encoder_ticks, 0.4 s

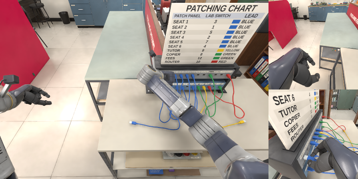R joints 7 53 -52 67 -14 -99 135, 667 -171 997, 65 -2 -76, -1 -100 2, 2, tips 17 35 124, 16 59 125, 6 45 63, -10 43 56, -22 42 51. L joints 71 33 -33 114 45 -94 31, 457 370 1062, 28 -45 -85, -85 -53 0, 15, tips 15 -26 124, 15 -68 126, 6 -43 74, -10 -40 66, -21 -39 60. Torso joints 632. Base. Head 0 47. Camera 113 1 1493, 68 0 -73, 0 -100 0
2126,2656,1454,2807,1889,927,3580,2,17,35,124,16,59,125,6,45,63,-10,43,56,-22,42,51,2854,2426,1672,3342,2556,977,2399,15,15,-26,124,15,-68,126,6,-43,74,-10,-40,66,-21,-39,60,632,0,0,2048,2048,2583

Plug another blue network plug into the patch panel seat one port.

2126,2656,1454,2802,1888,939,3581,0,18,47,120,18,46,121,6,45,63,-11,43,55,-22,42,51,2854,2426,1672,3342,2556,977,2399,15,15,-25,124,15,-68,126,6,-43,75,-10,-40,66,-21,-39,60,632,0,0,2048,2046,2582
